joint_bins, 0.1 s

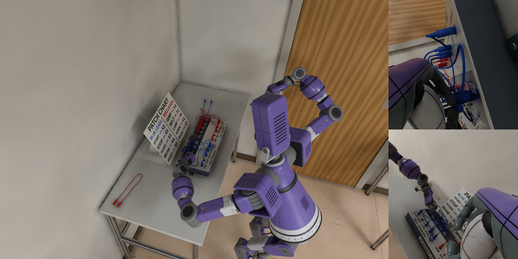R joints 98 112 -39 105 147 -85 -42, 290 -380 419, 16 22 -96, 58 77 27, 10, tips 17 29 107, 18 65 107, 6 43 75, -10 41 66. L joints 77 40 -67 88 117 -27 -133, 605 28 90, 81 -40 -42, 44 90 -1, 1, tips 16 -34 107, 18 -56 109, 7 -45 63, -10 -43 56. Torso joints 441. Base. Camera -159 900 1466, 44 -56 -70, -79 -61 -1

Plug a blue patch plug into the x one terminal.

128 128 128 128 128 128 128 28 128 128 128 128 128 128 128 128 128 128 128 128 127 129 129 129 128 128 127 0 128 128 128 128 128 128 128 128 128 128 128 128 128 128 128 128
